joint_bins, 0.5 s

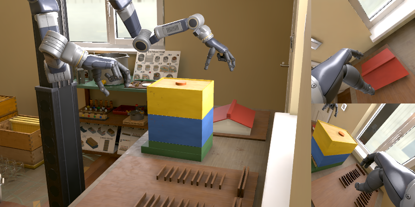R joints 5 10 36 103 54 -98 -70, 439 -253 322, 27 26 -93, 68 64 37, 54, tips 15 12 125, 24 81 125, 6 81 125, -10 41 66, -21 39 60. L joints 65 35 -58 87 24 -69 10, 535 386 282, 0 0 -100, -97 -23 0, 96, tips 15 12 123, 24 -106 124, 6 -106 125, -10 -40 67, -21 -39 61. Torso joints 844. Base. Camera 1162 -1163 605, -51 81 -28, 85 53 -2

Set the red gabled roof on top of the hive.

128 128 128 128 128 128 128 145 128 128 128 128 128 128 128 128 128 128 128 128 128 128 128 108 133 132 82 129 164 125 138 128 112 129 128 146 128 128 144 128 128 128 128 128 128 128 128 128 128 128
